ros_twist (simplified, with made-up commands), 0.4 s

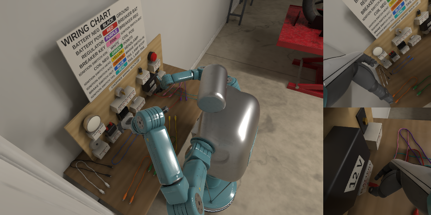R 608 -211 868, 60 43 -68, -8 -81 -58, 15, tips 15 26 125, 15 68 125, 6 44 74. L 329 341 1283, 0 0 -100, -100 0 0, 96, tips 15 12 123, 21 -106 124, 4 -106 125. Base. Camera 13 601 1927, 35 -52 -78, -87 -49 -6

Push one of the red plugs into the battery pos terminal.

right_twist: {linear: {x: 0.005, y: 0.008, z: -0.007}, angular: {x: 0.00, y: 0.00, z: 0.00}}
right_gripper: {position: 0.016}
right_thumb: {thumb_x: 0.000, thumb_y: 0.000, thumb_z: 0.000}
right_index: {index_x: 0.000, index_y: 0.000, index_z: 0.000}
right_middle: {middle_x: 0.000, middle_y: 0.000, middle_z: 0.000}
left_twist: {linear: {x: 0.000, y: 0.000, z: 0.000}, angular: {x: 0.00, y: 0.00, z: 0.00}}
left_gripper: {position: 0.096}
left_thumb: {thumb_x: 0.000, thumb_y: 0.000, thumb_z: 0.000}
left_index: {index_x: 0.000, index_y: 0.000, index_z: 0.000}
left_middle: {middle_x: 0.000, middle_y: 0.000, middle_z: 0.000}
cmd_vel: {linear: {x: 0.000, y: 0.000}, angular: {z: 0.000}}
